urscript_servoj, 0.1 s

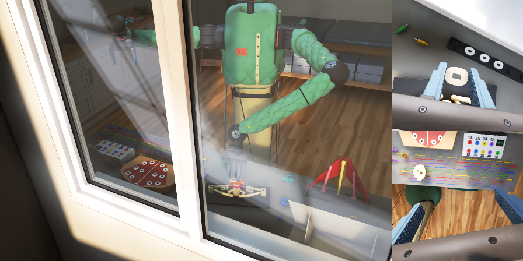R joints -63 79 91 122 101 -116 23, 444 -641 1391, 0 0 -100, 0 -100 0, 110. L joints 93 22 -120 97 53 -55 -90, 847 -10 990, 50 -4 -86, -7 -100 1, 34. Torso joints 862. Base. Camera 2169 186 2097, -82 -22 -53, -22 97 -7
servoj([-1.0971, 1.3756, 1.5848, 2.1339, 1.7570, -2.0182, 0.4094]) # right
rq_move(0) # right
servoj([1.6164, 0.3842, -2.0889, 1.6966, 0.9289, -0.9678, -1.5669]) # left
rq_move(177) # left
set_torso([0.862])
set_base([0.000, 0.000, 0.0000])

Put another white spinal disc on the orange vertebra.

servoj([-1.1029, 1.3751, 1.5882, 2.1362, 1.7565, -2.0155, 0.4104]) # right
servoj([1.6600, 0.4063, -2.0691, 1.8151, 0.9284, -1.0897, -1.4404]) # left
rq_move(199) # left
set_base([0.000, 0.000, 0.0001])
